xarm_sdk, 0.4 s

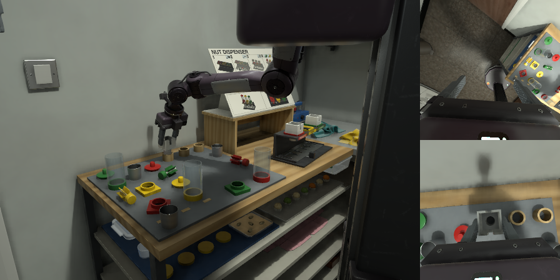R 539 -432 90, 35 -18 -92, -47 -88 0, 49. L 520 202 458, 0 0 -100, 0 -100 0, 110. Base. Camera 27 487 411, 33 -90 -30, -94 -34 -1
right.set_servo_cartesian([539.4, -432.4, 90.4, -179.8, -23.0, -28.4])
right.set_gripper_position(378)
left.set_servo_cartesian([520.1, 201.9, 457.8, -180.0, 0.1, 0.0])
left.set_gripper_position(850)
base.move(0.0, 0.0, 0.0)

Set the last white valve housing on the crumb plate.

right.set_servo_cartesian([469.7, -447.5, 137.0, -179.7, -23.0, -27.6])
right.set_gripper_position(312)
left.set_servo_cartesian([519.6, 202.1, 457.9, -180.0, 0.1, 0.0])
base.move(0.1, 0.0, 0.0)
